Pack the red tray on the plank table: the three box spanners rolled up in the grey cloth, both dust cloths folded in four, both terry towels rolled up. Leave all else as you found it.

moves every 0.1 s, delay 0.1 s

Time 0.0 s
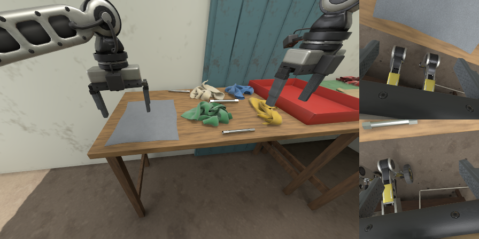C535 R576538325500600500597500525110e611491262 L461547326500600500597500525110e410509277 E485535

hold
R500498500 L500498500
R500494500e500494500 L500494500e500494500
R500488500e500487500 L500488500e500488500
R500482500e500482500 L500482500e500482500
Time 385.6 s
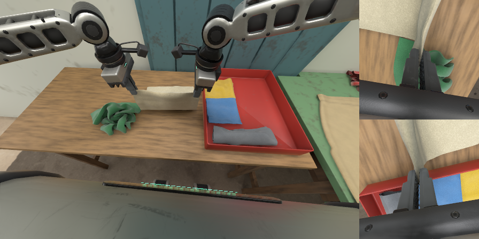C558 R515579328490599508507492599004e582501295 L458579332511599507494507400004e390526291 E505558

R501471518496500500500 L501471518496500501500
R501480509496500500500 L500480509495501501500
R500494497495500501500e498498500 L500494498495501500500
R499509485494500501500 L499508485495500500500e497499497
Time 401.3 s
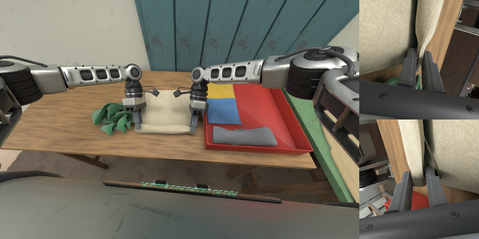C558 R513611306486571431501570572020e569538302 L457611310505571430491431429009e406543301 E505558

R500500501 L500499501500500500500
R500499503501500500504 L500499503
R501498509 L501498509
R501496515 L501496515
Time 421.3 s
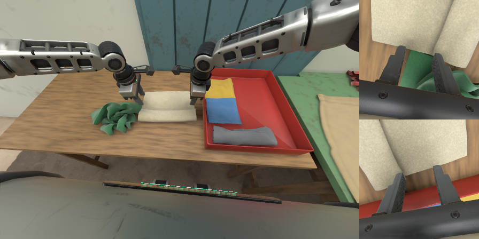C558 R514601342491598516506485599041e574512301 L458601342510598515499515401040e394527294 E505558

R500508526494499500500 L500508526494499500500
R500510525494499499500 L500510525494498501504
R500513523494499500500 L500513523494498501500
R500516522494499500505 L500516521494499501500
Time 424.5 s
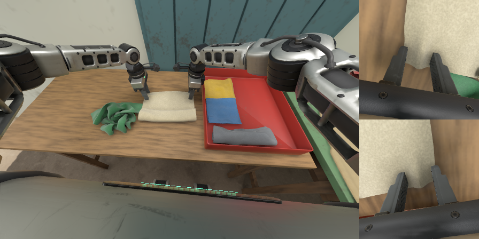C558 R514615360491600501503500600034e556534304 L458615359509600499502499400027e411536306 E505558

L499505500500500500503
R501504500500500500503
R501505500500500500493 L499504500500500500490
R500505500500500500490 L499504500500500500490
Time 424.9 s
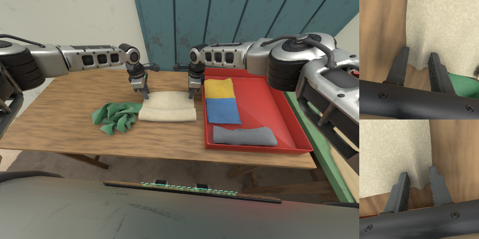C558 R514615360491600501503499600024e556534304 L458615359509600500502499400029e411536306 E505558

L499505500500500500490
R500505500499500500503
R500506500499500500493 L499504500500500500492
R500506500500500500490
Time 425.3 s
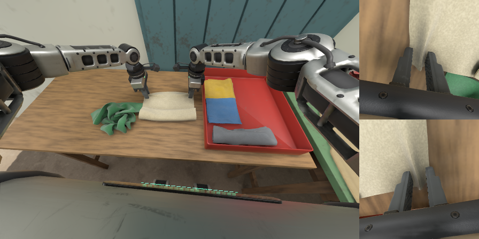C558 R514615360491600501503500600022e556534304 L458615359509600500502500400020e411536306 E505558

R500505499500500500490
R501505499500500500503 L499505500
R501506499499500500495 L499505500500500500495
R501506499499500500493
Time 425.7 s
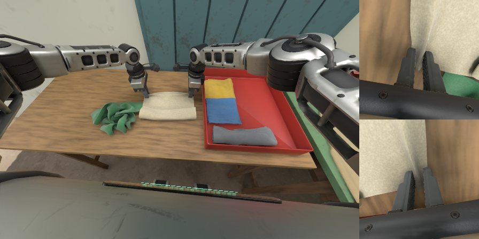C558 R514615360491600501503499600014e556534304 L458615359509600500502500400006e411536306 E505558

R500506499499500500493
hold
L499504500
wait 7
L499505501
hold
hold
hold
L499504500
hold
hold
hold
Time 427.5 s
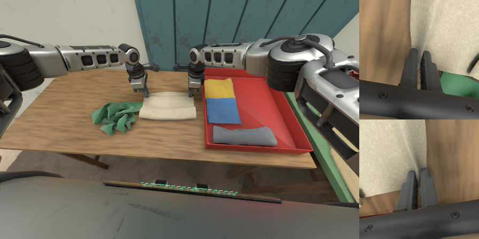C558 R514615360491600501503500600006e556534304 L458615359509600500502500400006e411536306 E505558

L499505501
hold
hold
hold
L499504500
hold
hold
hold
R501505500
L499505501
hold
R500506500
L499504500
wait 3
R501505500
hold
hold
L499505501
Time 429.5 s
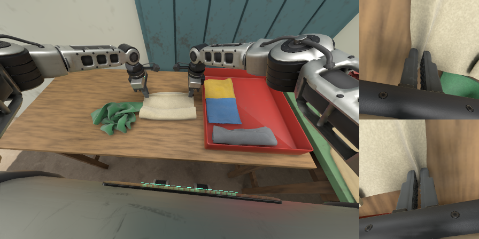C558 R514615360491600500503500600006e556534304 L458615359509600500502500400006e411536306 E505558

R500506500
L499504500
hold
hold
R501505500
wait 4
R500506500
hold
hold
hold
R501505500
hold
hold
hold
L499505501
hold
hold
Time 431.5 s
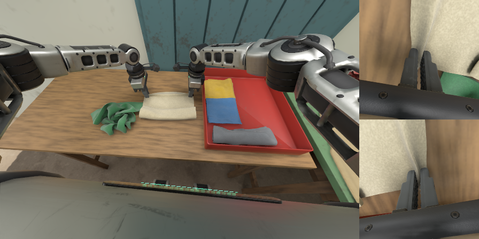C558 R514615360491600501503500600006e556534304 L458615359509600500502500400006e411536306 E505558

R502498498500502500500 L499497500499505501500
R503490496500504499500 L499489499499509501500
R502480496 L500479498500507500500
R501472495500501500500 L500472497501503500495
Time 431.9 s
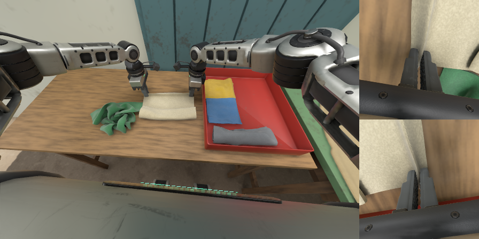C558 R514612358492600501506500600006e558532303 L458611358508600498495499400006e411535305 E505558

R502472494500500501500 L501473498
R504476493 L502476500500500499500
R505479492500500501500e513481499 L503478501
R504477492 L503477501500500499500
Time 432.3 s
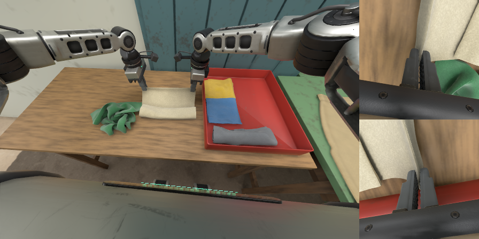C558 R515601356491600501507499600006e564524303 L458600358509600499493500400004e408531305 E505558

R503469493501500501500 L502469498501500499500e494483498
R501460493503500500500 L500460495503500500500
R500456494504501500500e512470493 L499456493504500500500
R500455495505501500500e510469492 L499456494505500500500
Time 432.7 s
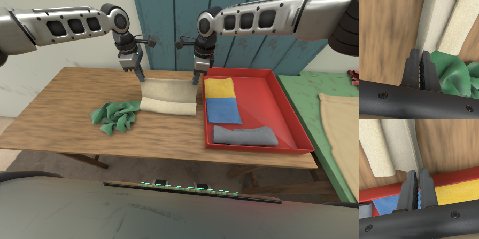C558 R516586353490599505507496600006e570514302 L459585357510599502494503400004e405523303 E505558

R501456496504500499500e508472491 L499456497505500500500
R501456497504500499500e506475491 L499456498505500500500
R500456500505500500500e505476491 L500456500505500500500
R500456502506500500500e504477490 L500456502506500500500
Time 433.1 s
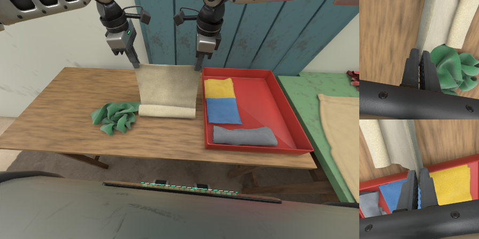C558 R516567351490599512507489599006e574502298 L459567355510599510494510401004e401516300 E505558

R501456504507500499500e502478490 L500456505507500499500
R501456506507501499500e499480491 L500456507507500499500
R501457510507501499500e497482492 L500456509507499500500
R501459513507500499500e495484493 L500458512508499500500
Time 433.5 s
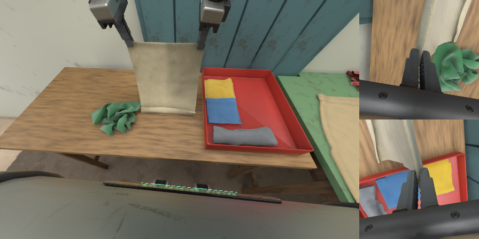C558 R516548353491597522508479597006e575493294 L459548357512597519494520402004e401509298 E505558

R501460517508500499500e493486494 L500460517509500500500
R501463521509501499500e491489495 L501463522509500500500
R502468526510501500500e489492498 L502468526510499500500
R502473529510501500500 L502473529510499499500
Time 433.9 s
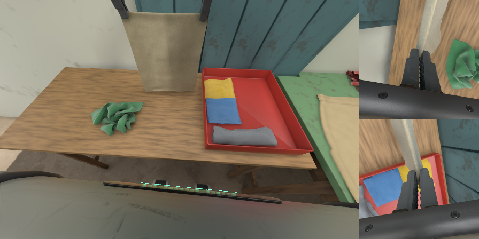C558 R516532361492594533508467594006e572487292 L460531365512594531495531405004e404502299 E505558

R503481531509500499500 L501481532510499499500
R502488530509500499500 L501489531509500500500
R502495520 L501495520506500500500
hold
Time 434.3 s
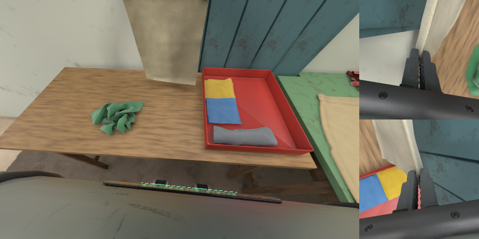C558 R517524373493589545508456589006e566487293 L460524377513590542496543410004e410500301 E505558

R500500501
L499501500
hold
hold
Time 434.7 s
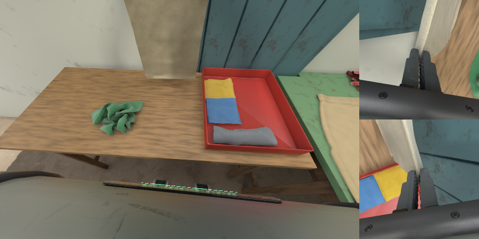C558 R517524374493589545509455589006e565487293 L460524378513589543496544410004e411500301 E505558

hold
hold
hold
hold
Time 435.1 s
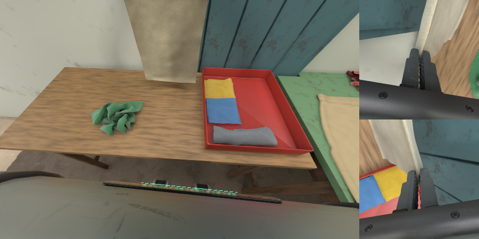C558 R517524374493589545508455589006e565487293 L460524378513589543496544410004e411500302 E505558

hold
hold
hold
hold
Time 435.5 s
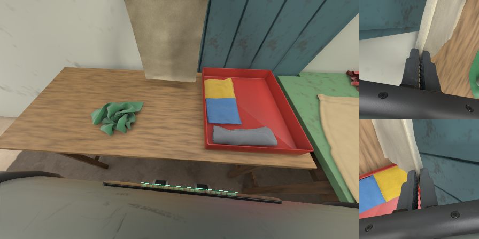C558 R517524374493589545509455589006e565487293 L460524378513589543496544410004e411500302 E505558

hold
hold
hold
hold
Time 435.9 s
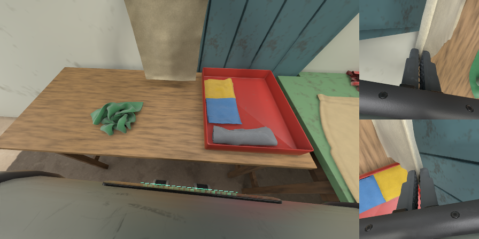C558 R517524374493589545509455589006e565487293 L460524378513589543496544410004e411500302 E505558

hold
hold
R501506507503500499500 L500506507504500500500
R502513514505500499500 L501514514506499500500
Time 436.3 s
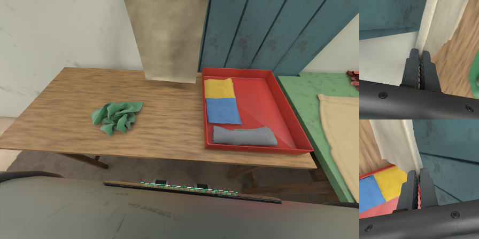C558 R517524375493589546508455589006e565487293 L460524378513589544496545411004e411500302 E505558

R501521514504500499500 L500521514505499500500
R501523509503500500500 L500523509503500500500
R500523499500500500500e505504501 L499523499500500500500
R500522490497500500500 L499523490497500500500
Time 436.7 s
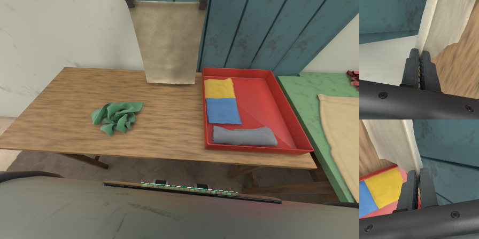C558 R518533379493586550508450586006e566491295 L461533383513586549497550413004e409504302 E505558

R499522481494500500500 L498523481494500501500
R499523474491500500500 L498524474492501501500e488505494
R499525469490500501500 L498525470491501501500e487504493
R499527467490500501500 L498527467490500500500
